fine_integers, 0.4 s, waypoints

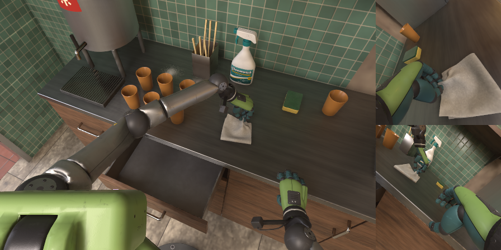R 486 -210 969, 42 17 -89, 82 35 45, 49, tips 15 15 125, 22 79 125, 4 79 126, -13 79 122, -28 82 109. L 710 35 915, 0 0 -100, -50 87 0, 0, tips 16 -44 121, 21 -59 125, 4 -56 124, -13 -55 122, -28 -57 109. Camera 109 -160 1771, 44 36 -82, 55 -83 -7
48619,-20990,96932,15625,23524,5528,4873,1455,1501,12452,2151,7863,12535,370,7885,12564,-1281,7927,12186,-2791,8169,10897,70977,3491,91527,8158,-30328,27,0,1643,-4402,12083,2060,-5876,12474,384,-5616,12402,-1278,-5485,12182,-2790,-5676,10939

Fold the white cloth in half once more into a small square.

48640,-20992,96920,15628,23524,5524,4864,1468,1526,12452,2145,7839,12537,374,7893,12561,-1277,7886,12189,-2781,8093,10871,70772,3539,92303,8159,-30310,-55,0,1748,-5555,11688,2040,-4783,12167,383,-5292,12307,-1278,-5294,12181,-2790,-5577,10939
